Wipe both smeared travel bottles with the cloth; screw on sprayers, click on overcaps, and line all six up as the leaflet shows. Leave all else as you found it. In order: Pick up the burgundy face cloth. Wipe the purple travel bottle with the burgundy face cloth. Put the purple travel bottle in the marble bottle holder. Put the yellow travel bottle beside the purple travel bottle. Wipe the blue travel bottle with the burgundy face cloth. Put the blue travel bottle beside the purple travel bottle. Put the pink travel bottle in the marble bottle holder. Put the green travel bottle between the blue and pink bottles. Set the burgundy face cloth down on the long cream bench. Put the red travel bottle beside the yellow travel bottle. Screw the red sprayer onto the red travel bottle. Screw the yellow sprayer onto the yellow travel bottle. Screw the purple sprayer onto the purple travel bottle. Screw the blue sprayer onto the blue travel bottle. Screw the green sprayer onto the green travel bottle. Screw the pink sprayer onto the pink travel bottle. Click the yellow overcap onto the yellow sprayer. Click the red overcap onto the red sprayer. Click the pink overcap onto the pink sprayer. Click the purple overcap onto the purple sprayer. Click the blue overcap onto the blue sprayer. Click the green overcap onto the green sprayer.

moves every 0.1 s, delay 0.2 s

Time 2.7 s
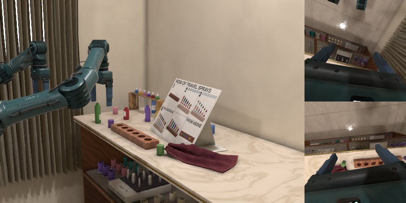C511 R450568586499600500437500578110e440544519 L376570632500600500437500577110e319547668

hold
R500498500 L500498500
R500493500e500493500 L500494500e500493500
R500487500e500486500 L500487500e500486500
R500481500e500481500 L500480500e500481500
R500476500e499478501 L500476500e501478499
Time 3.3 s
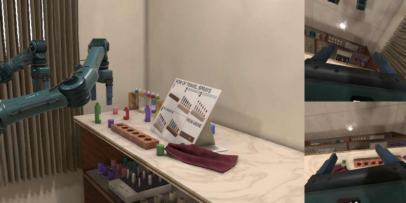C511 R450566586499600499437500578110e440543519 L376568632500600500437500577110e319546667

R500475500e499477501 L500475500e501478499
R500478500e500479501 L500478500e500479500
R500479500e500479500 L500478500e500478500
R500480500e500479500 L500480500e500479500
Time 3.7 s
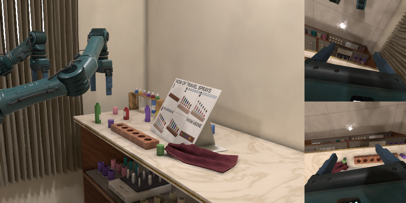C511 R450556586499600499437500578110e439534519 L376558632500600500437500577110e319538667

R500479500e500480500 L500480500e500480500
R500479500e500480500 L500480500e500480500
R500480500e500480500 L500480500e500479500
R500481500e500480500 L500480500e500480500
